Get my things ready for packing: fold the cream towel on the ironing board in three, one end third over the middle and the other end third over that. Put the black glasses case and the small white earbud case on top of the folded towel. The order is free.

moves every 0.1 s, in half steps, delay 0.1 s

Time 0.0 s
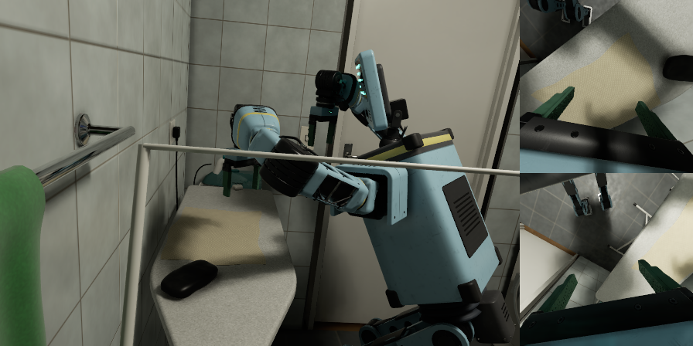C515 R558557569499600499433499426110e610528620 L494587505500600499434500425110e519548435

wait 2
L500500498500498500500
L502502496498494502500
L502502494498490502500e508490496
L504504492498486502500
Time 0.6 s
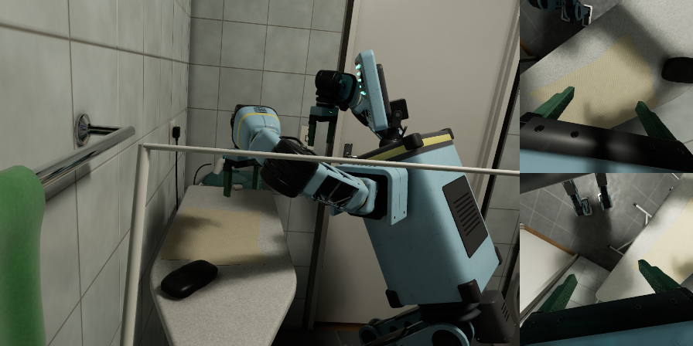C515 R558557569499600499433499426110e610528620 L494588505500600499437499422110e520548434

L503504488496482502500e514486493
L503506484496478504500e520482491
L505504482496474504500e521482487
L507506478498472504500e523484485
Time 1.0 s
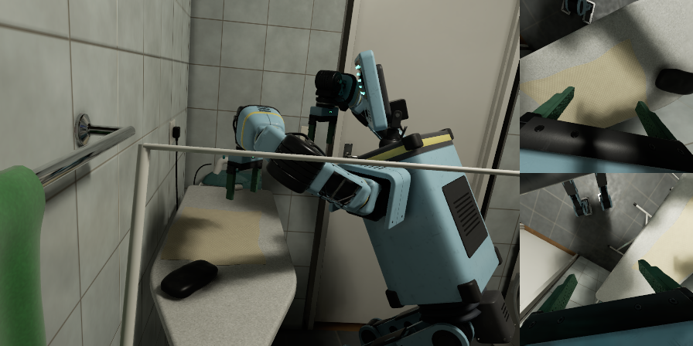C515 R558557569499600499433499426110e610528620 L495589501497600496451495413110e523544432

L507510474498468504500e527486481
L507510468498464504500e529486483
L508510466498462504500e533488478
L510512463498460504500e535490476
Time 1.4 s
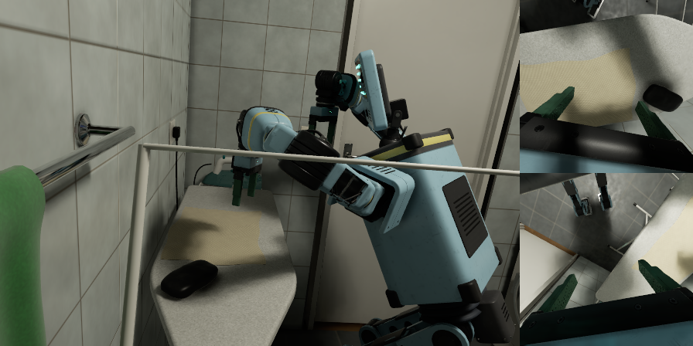C515 R558557569499600499433499426110e610528620 L497591494495600493480492402110e530542427

L512516461500458504500e539492474
L514518459502456504500e541496472
L514518459504456502500e541500472
L516520461504458500500e541504472
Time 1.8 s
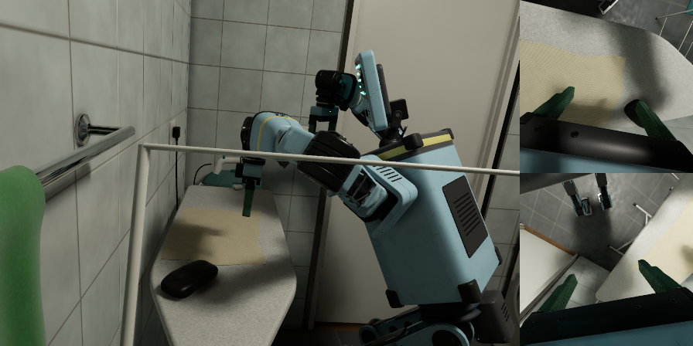C515 R558557569499600499433499426110e610528620 L499595486495600493510494401110e539541421

L520522465506458500500e541508472
L521522467506458498500e539512472
L521522471508460498500e537514474
L521524475508464498500e535516476
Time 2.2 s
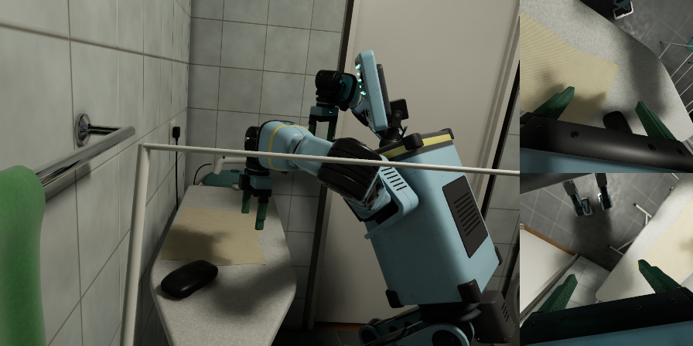C515 R558557569499600499433499426110e610528620 L504600478498600498540499409110e547543415

L521522479508468498500e533518478
L519522483508472496500e527518483
L517520487506476496500e521518485
L516516491506478496500e519516487
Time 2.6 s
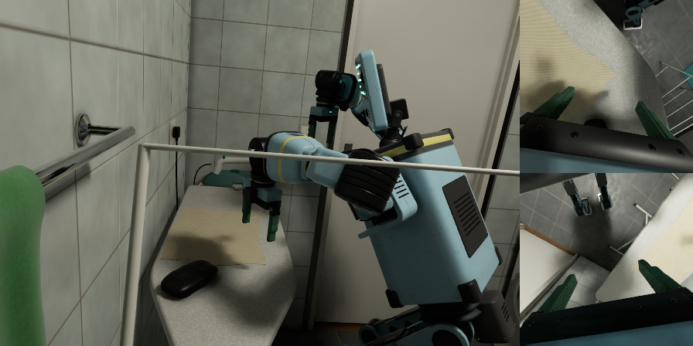C515 R558557569499600499433499426110e610528620 L509605474500600503561503421110e554547411

L512512493506484496500e516512489
L508508496504488498500e510510494
L506506498
L502502500500498500500
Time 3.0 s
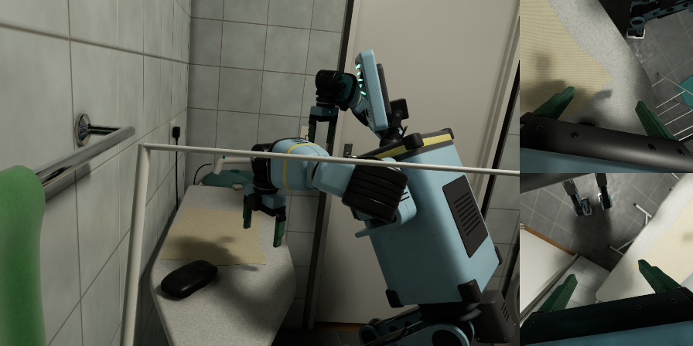C515 R558557569499600499433499426110e610528620 L510607474501600506567504426110e557549409

L500500500
hold
hold
L502520508502500498460
L505542516504498496460
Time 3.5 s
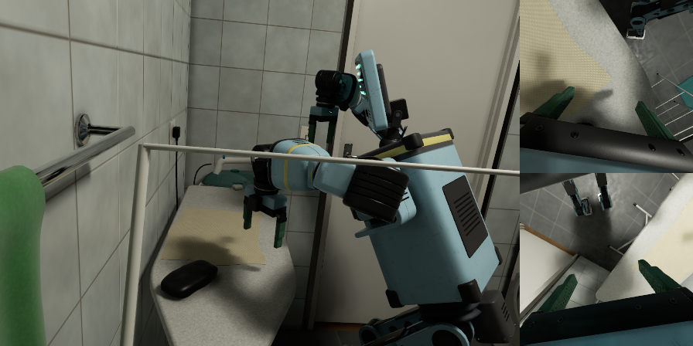C515 R558557569499600499433499426110e610528620 L511609474502600507567504426102e556550409

L507554520504498496460
L507556522504500496464
L507552520
L505548514502498498500e480514503
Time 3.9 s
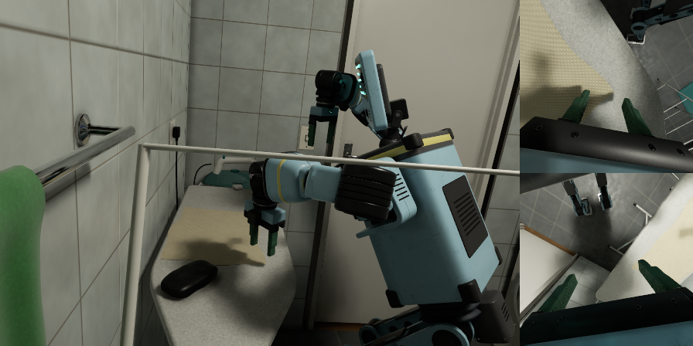C515 R558557569499600499433499426110e610528620 L512621479505599509568503427051e551551410

L502538508
L500528502
L500514500
L500504500
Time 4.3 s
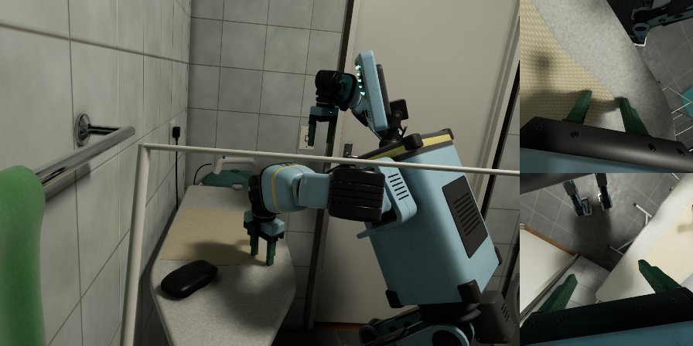C515 R558557569499600499433499426110e610528620 L512627480505599509569503427051e549553411

hold
hold
L500506500
L500510500
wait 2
L498506502502500500494
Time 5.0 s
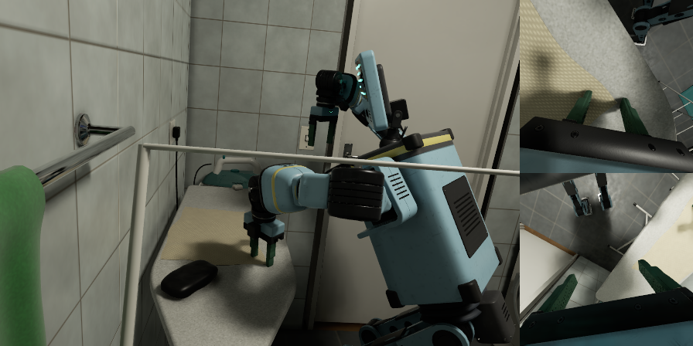C515 R558557569499600499433499426110e610528620 L512627480505599509569503427051e548553411

L496504504
L494502508
L492502508502500502494
L492502508
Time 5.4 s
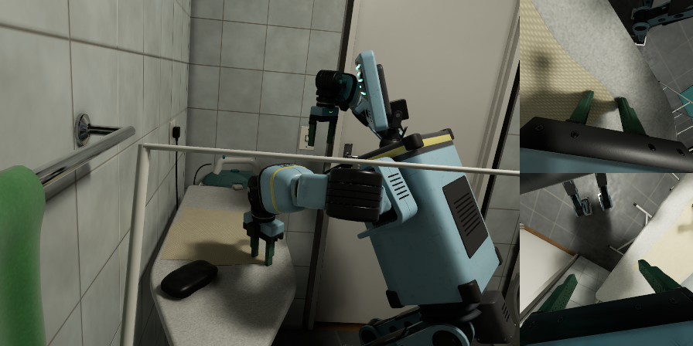C515 R558557569499600499433499426110e610528620 L512627480505599509569503427040e547553411

L492502506502500502494
L492502506
L492502506502500500494
L492502506
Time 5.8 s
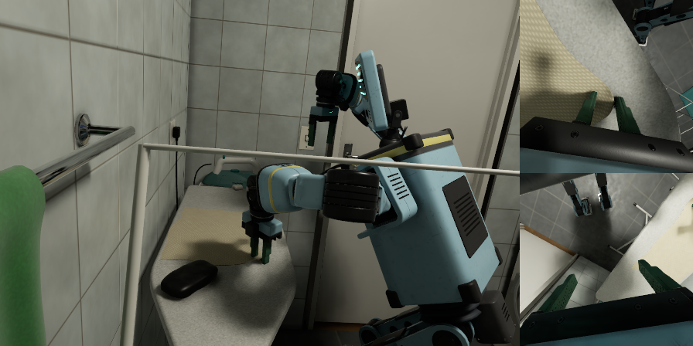C515 R558557569499600499433499426110e610528620 L511627481505599510569504427028e546554412

L494502506502500502494
L494502506
L496502506500502500494
L494502506500502500500
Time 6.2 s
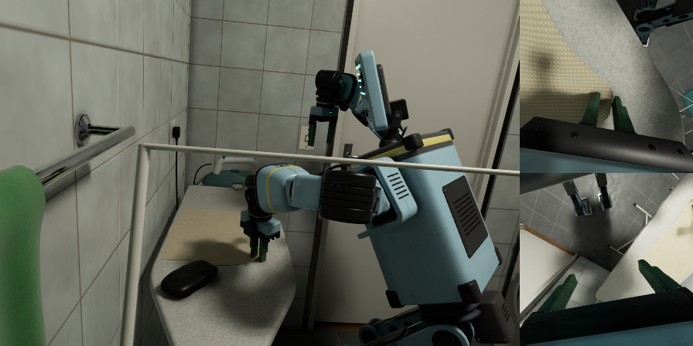C515 R558557569499600499433499426110e610528620 L509627483504599511569505427017e544555412

L494502506502500500494
L494502506
L496502504500500500497
hold
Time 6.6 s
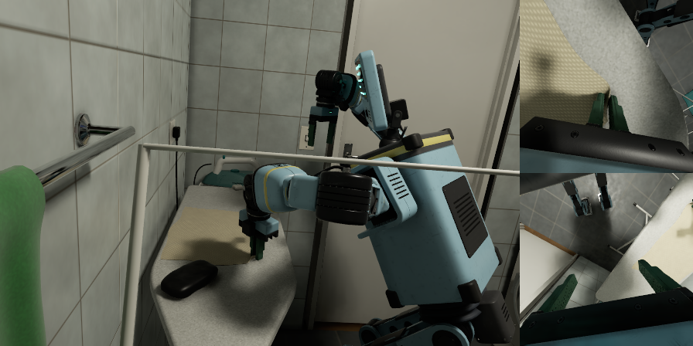C515 R558557569499600499433499426110e610528620 L508627484504599511568505427005e543555413

L498502500500500500497
hold
hold
L500490500498508502500
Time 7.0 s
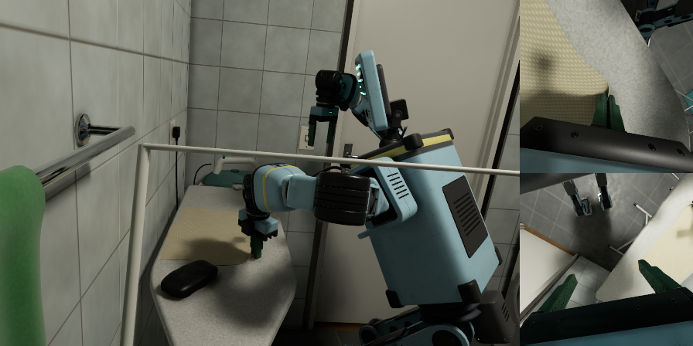C515 R558557569499600499433499426110e610528620 L508627484504599511568505427002e543556413

L500478502494516504500
L500468508492526508504
L501462514492532510500
L499458518494534510500e476520509
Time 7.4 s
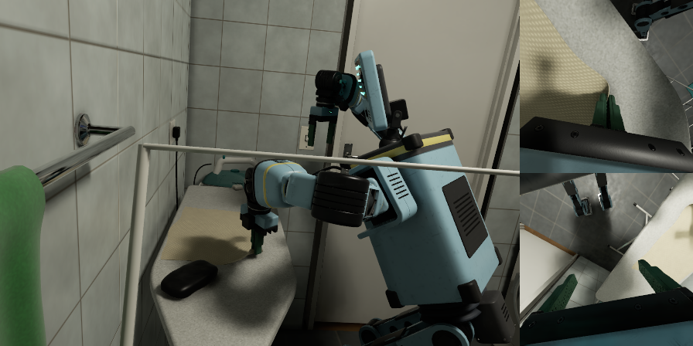C515 R558557569499600499433499426110e610528620 L508622485501600507556505417002e541556413

L499460522494534510500
L497464530494534510500
L500466534492534510500
L498468540492534510500
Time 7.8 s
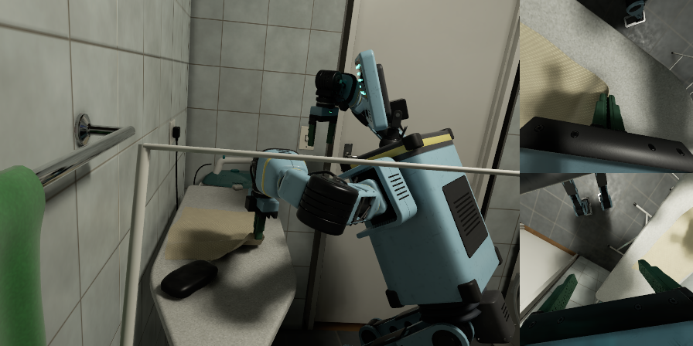C515 R558557569499600499433499426110e610528620 L508612492493600502529504404002e532562417

L498474542494534510500
L498478546494534510500
L498482548492532510500
L498488544490528508500
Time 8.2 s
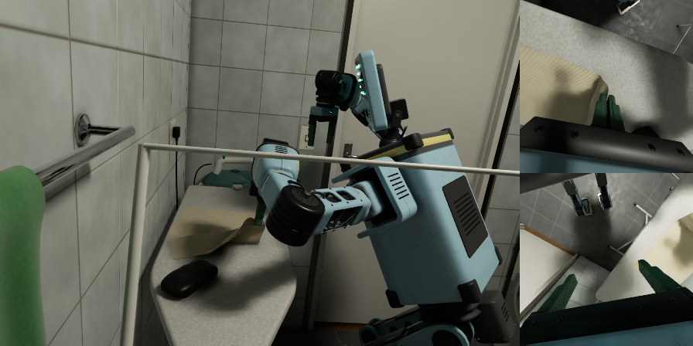C515 R558557569499600499433499426110e610528620 L507607501487599500506501400002e517577429

L498494538492524506500e449544568
L498498536492524504500e464508554
L500500540490526504500e468486549
L498502544488528507500e468482553
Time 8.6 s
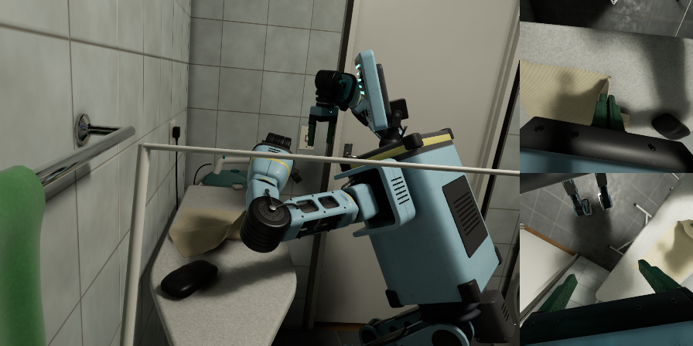C515 R558557569499600499433499426110e610528620 L507606510482598497487494401002e507581442

L498508546486530507500e470480553
L498514546486532505500e474482555
L500518544486534505500e478484551
L500522542486534507500e482484551
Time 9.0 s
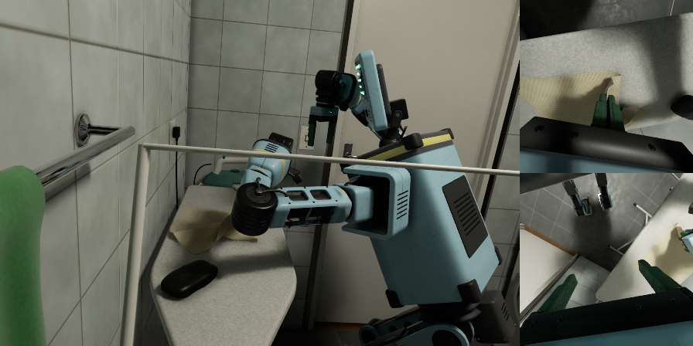C515 R558557569499600499433499426110e610528620 L506608520477597491465483408002e501577454

L498526538486534507500e486482545
L500532534486534505500e490480539
L499534526486532505500e491486532
L499534520488530507500e493492524
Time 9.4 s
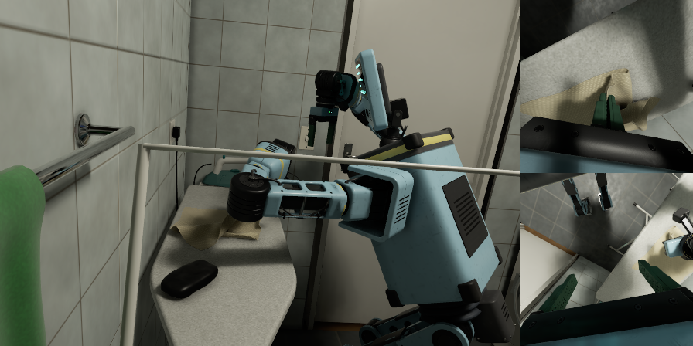C515 R558557569499600499433499426110e610528620 L506614528470594487443471423002e498573463

L501540514492522504500e497492518
L501540512e499494512
L500528508500502500500e498498504
L500512502
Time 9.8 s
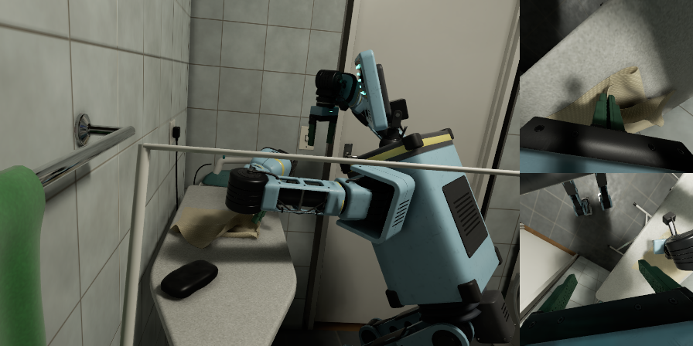C515 R558557569499600499433499426110e610528620 L506623531465593487435466432002e498573466

hold
hold
hold
L500500502498500500532
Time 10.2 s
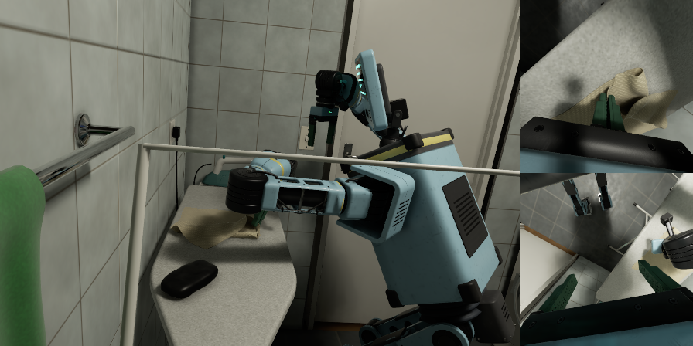C515 R558557569499600499433499426110e610528620 L506623531466593487435466432002e498573466

L502500504
L502500506
L504500508
L513498521
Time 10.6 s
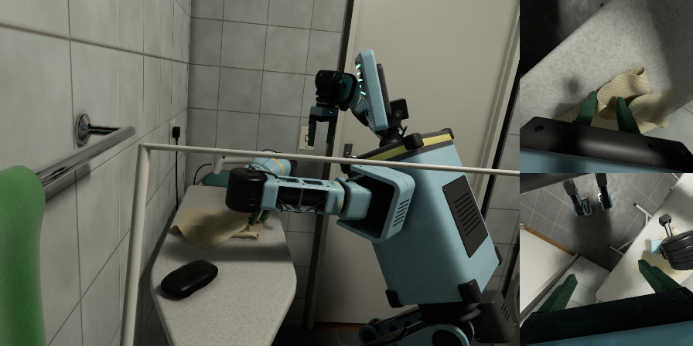C515 R558557569499600499433499426110e610528620 L507623532465593486435466432034e497572468

L522494535e492482544
L524472539e498452546
L517446531e504434534
L500428508502500500500e514426501
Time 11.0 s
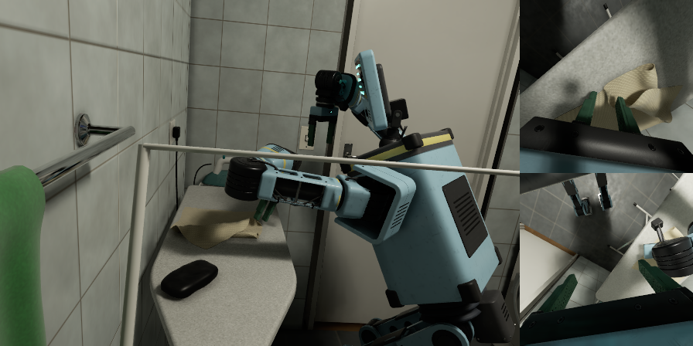C515 R558557569499600499433499426110e610528620 L511617540465593486435466432034e497563477

L483428483502496500500e514448465
L468450465508484500500e514480445
L462480458512474499500
L454498448514468497500
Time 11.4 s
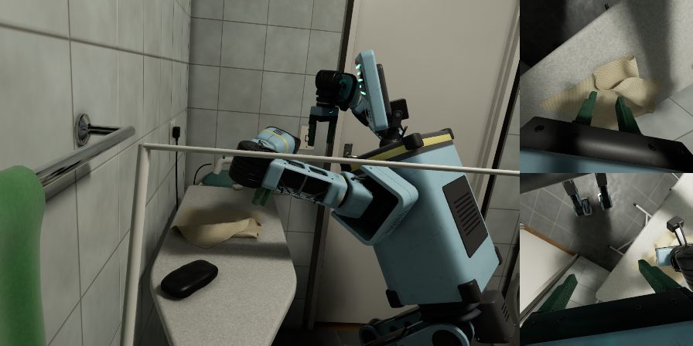C515 R558557569499600499433499426110e610528620 L505606533467594488443470424034e500558467

L445504440516468499500
L441504437516468499500
L441502435514468499500
L441504435514468499500
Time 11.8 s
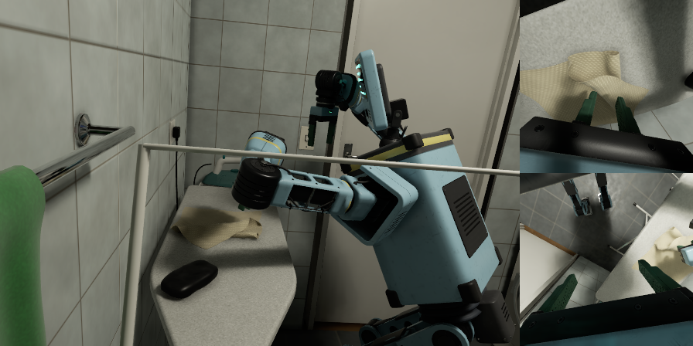C515 R558557569499600499433499426110e610528620 L493607520471595491464480409034e505565448

L441504437514468499500
L441504437514468501500
L441502437514468501500
L441502437514468499500
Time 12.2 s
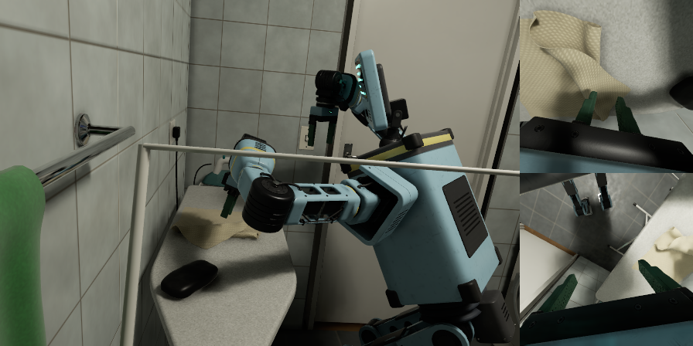C515 R558557569499600499433499426110e610528620 L478608504473596495490493401034e512572435

L441504437514468499500
L445504442514470501500
L452504448514472501500
L468512465508480500500
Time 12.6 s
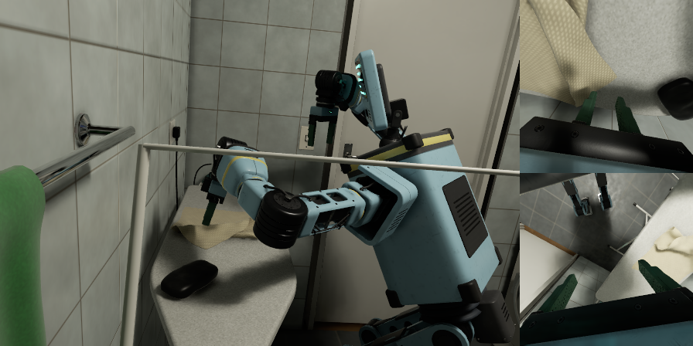C515 R558557569499600499433499426110e610528620 L468609493474597500510502401034e518575428

L483520481
L492516492500498500500
hold
hold
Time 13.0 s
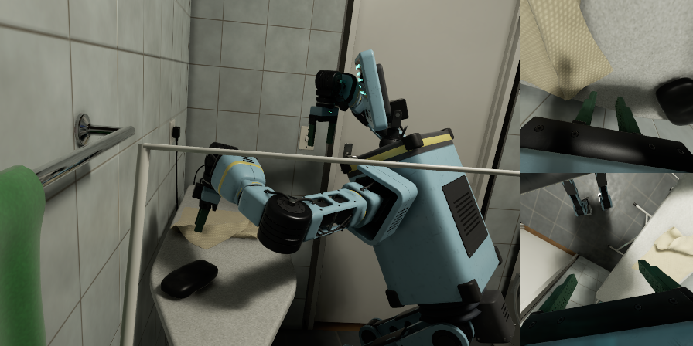C515 R558557569499600499433499426110e610528620 L465612490474597499514503401034e519576426

hold
L508514508500498500517
L517530513500496500500
L523540517500496500500
L525544517502496500500
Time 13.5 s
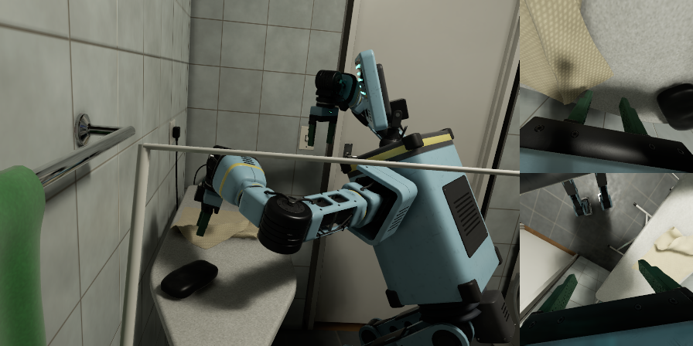C515 R558557569499600499433499426110e610528620 L469617492474597499517503401051e519577426

L521542515502496500500
L515538511500496500500
L508532506
L504524502
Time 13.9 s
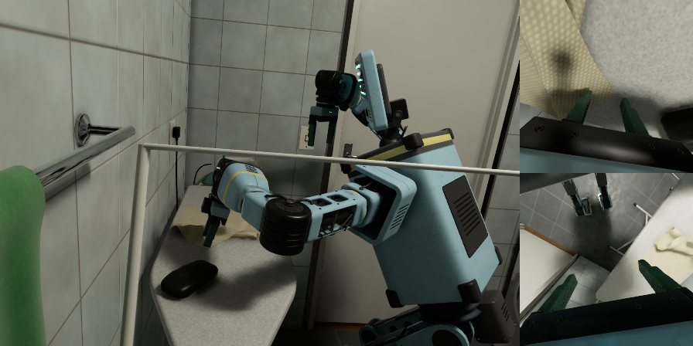C515 R558557569499600499433499426110e610528620 L472625495474597498519503402051e519577426

L500512500
hold
hold
hold
L498504502502500500494
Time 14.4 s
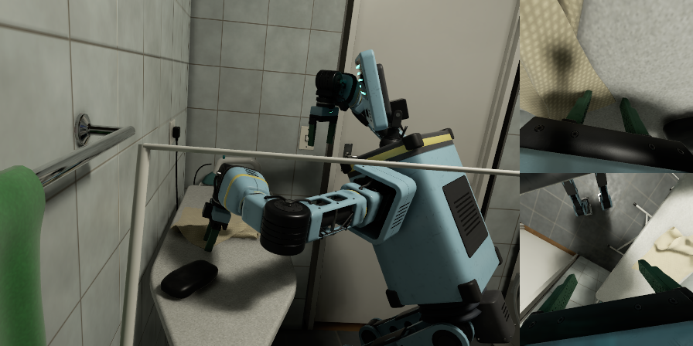C515 R558557569499600499433499426110e610528620 L472627495474597498519503402052e519577426

L498504506
L498504508502500500494
L496504510502500500494
L496504510
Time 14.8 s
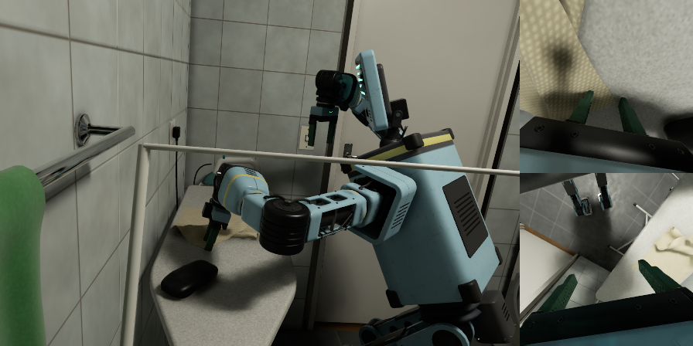C515 R558557569499600499433499426110e610528620 L472627496474597498520503402041e519577427

L496502508502502502494
L498502508
L498502508502500500494
L498502510
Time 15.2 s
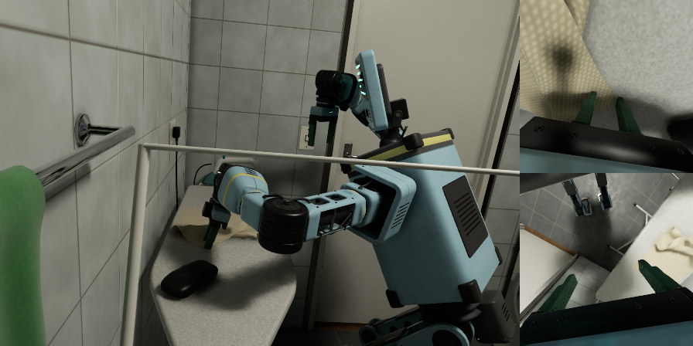C515 R558557569499600499433499426110e610528620 L472627497474597499519504402029e518577427

L496502508502500500494
L496502508
L498502506500500500494
L498502506
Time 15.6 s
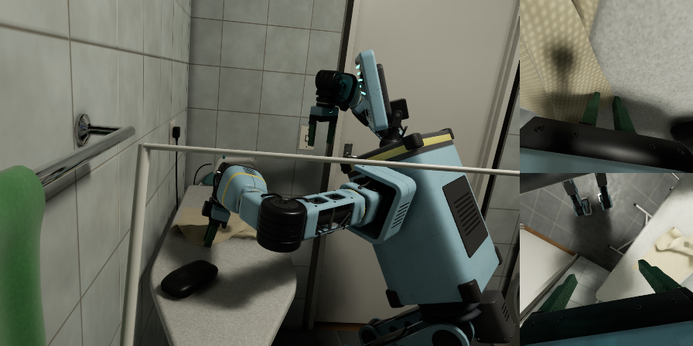C515 R558557569499600499433499426110e610528620 L471627499474597499519505402017e517577429

L498502506500500500494
L498502506502500500500
L498502504502500500496
hold
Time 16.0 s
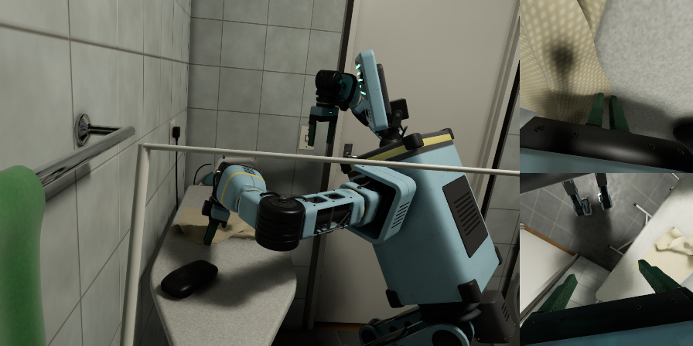C515 R558557569499600499433499426110e610528620 L471627500474597500519506402005e517577429

L500502500500500500497
hold
hold
hold
L500488500498500500540
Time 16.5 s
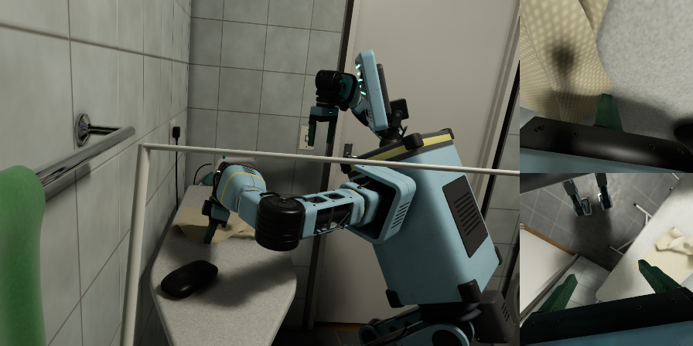C515 R558557569499600499433499426110e610528620 L471627500474596501519506402000e517577429

L500470498496500500540
L500456498498500500540
L500452500498500498536
L500458500
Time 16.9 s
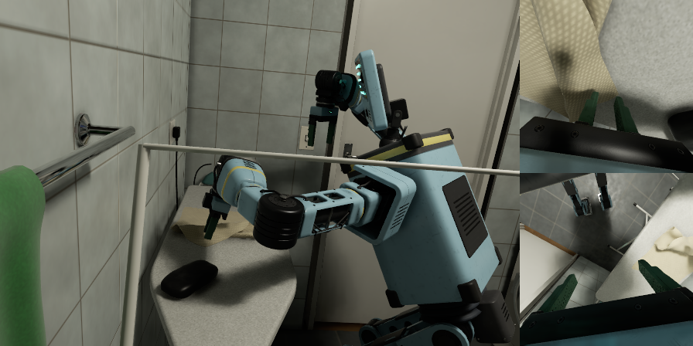C515 R558557569499600499433499426110e610528620 L471619500474597499519504402044e516576430

L500470500
L500484498
hold
L500500500
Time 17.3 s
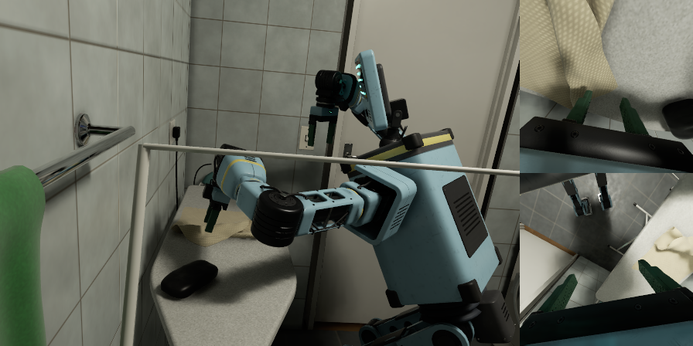C515 R558557569499600499433499426110e610528620 L471614500474597498519503402051e515575431

hold
L500504500500500500503
L500522498
L498540496
L498548494498500500500
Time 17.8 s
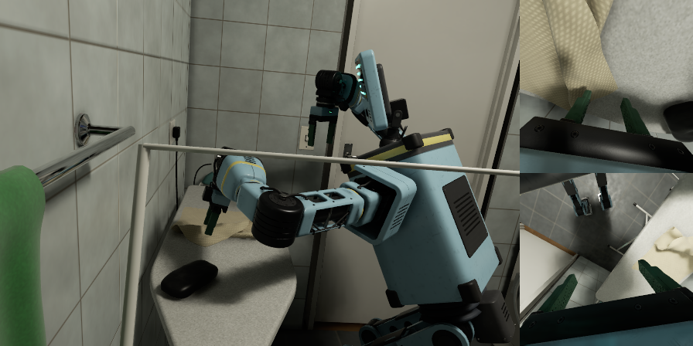C515 R558557569499600499433499426110e610528620 L471620499475597498519503402054e516576430

L498546494
L500538498
L500528500
L500514500
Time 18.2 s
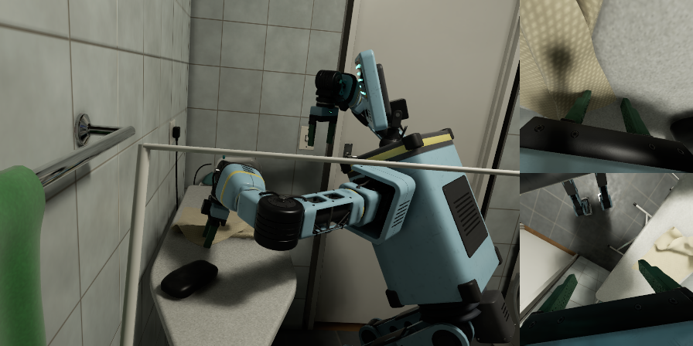C515 R558557569499600499433499426110e610528620 L471627499474597497519502402054e516577430

L500508500
hold
hold
L498506502500500500494
L498506504
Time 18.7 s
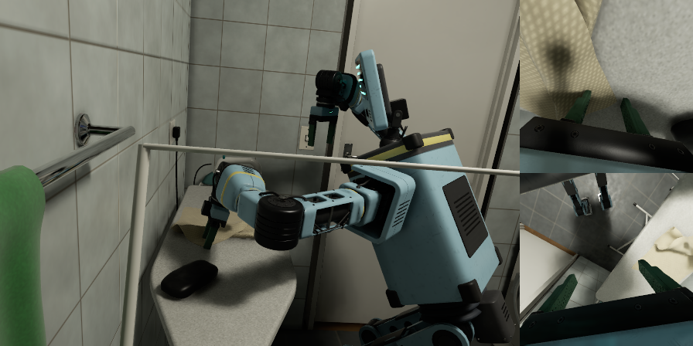C515 R558557569499600499433499426110e610528620 L471627499474597496519502402052e516577430

L498506508
L498506510502500500494
L496504510
L496504508504502500494
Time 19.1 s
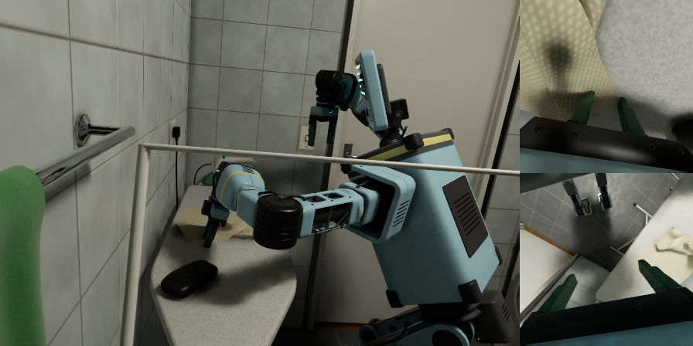C515 R558557569499600499433499426110e610528620 L471627500474596497520502402043e515577431

L496504508
L498504510502500500494
L497504512
L496504510502500500494
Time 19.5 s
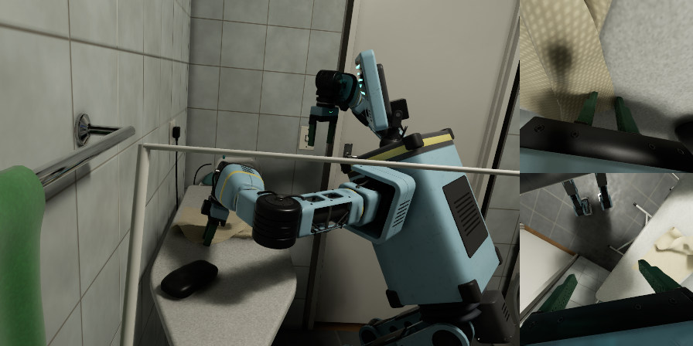C515 R558557569499600499433499426110e610528620 L470627501474597498519503402026e515577431

L498504508
L498504506500500500494
L498504508
L498504508500500500494
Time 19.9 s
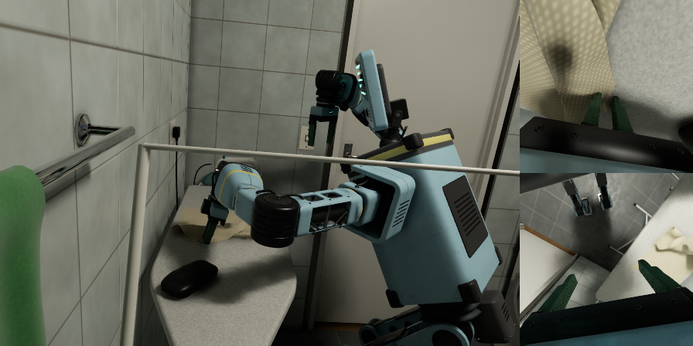C515 R558557569499600499433499426110e610528620 L470627502474597498519503402019e514576432

L498504508502500500500
L498504506502500500495
L498504506
L498504504500500500497
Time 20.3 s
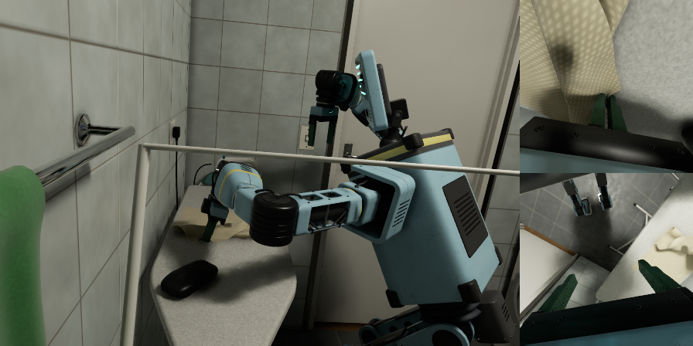C515 R558557569499600499433499426110e610528620 L470627504474596499519504402006e513576433

hold
hold
hold
L498484502500494492497
L494464504499488484500
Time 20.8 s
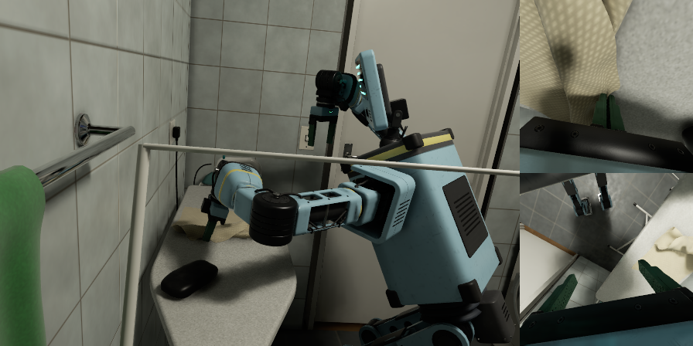C515 R558557569499600499433499426110e610528620 L469625505478597498523504403002e513576434

L490446510503484478500
L487436517507480474504
L481438525509478472500
L475448533507476474500e472474555
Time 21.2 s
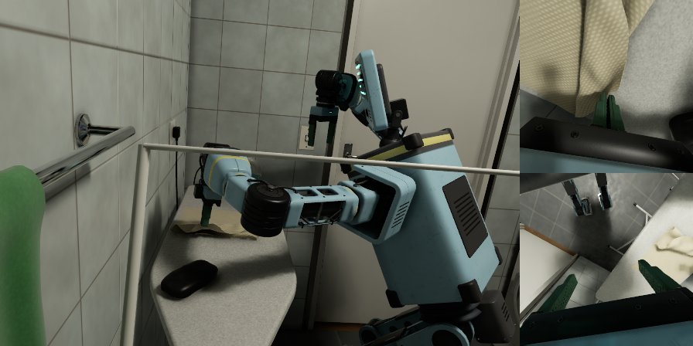C515 R558557569499600499433499426110e610528620 L466612509498600502538502408002e507573442

L468458541505474478500
L460470548503472484500
L456498556500468494500
L455526558496466504500
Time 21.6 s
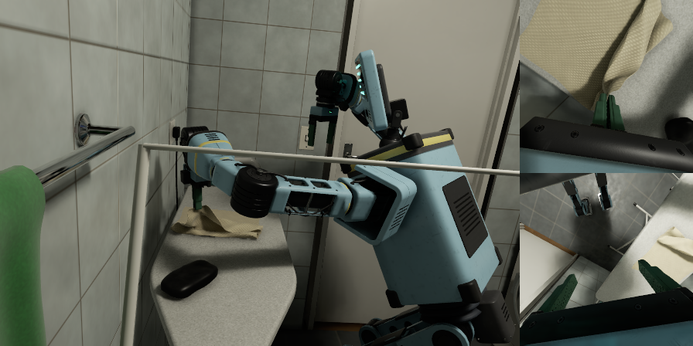C515 R558557569499600499433499426110e610528620 L457608520506600503558499419002e501568457

L460552548494466510500
L472570535494470510500
L483566519496482506500e495514516
L492552508498492504500e496510508
